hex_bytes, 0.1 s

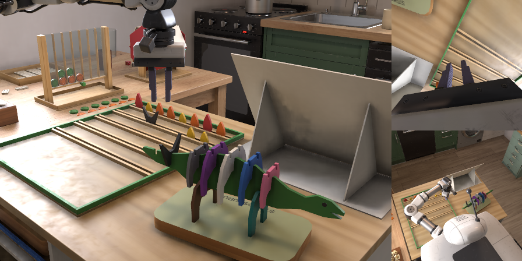R -79 304 977, 0 100 -1, -100 0 1, 21. Base. Camera 487, 0 37 93, 100 0 0

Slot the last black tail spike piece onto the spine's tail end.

6DB83281D80B804726CF3800800800
